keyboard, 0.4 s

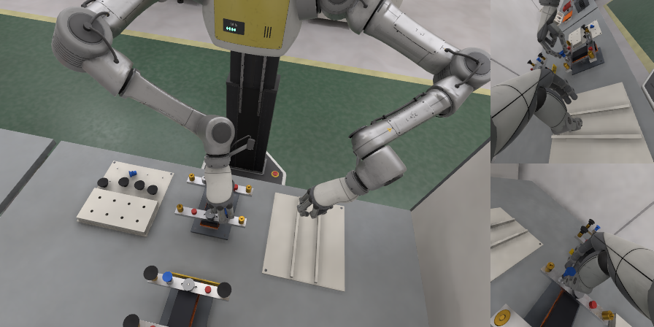R -11 722 373, 7 100 -2, 1 -2 -100, 13, tips 16 34 134, 26 63 135, 7 64 135, -11 47 60. L 241 726 388, 0 100 0, 98 0 18, 40, tips 14 -23 134, 26 -79 135, 7 -79 135, -11 -43 71. Base. Camera 860, 4 80 60, 100 -5 0

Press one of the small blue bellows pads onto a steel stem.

R> d1 f2 x13
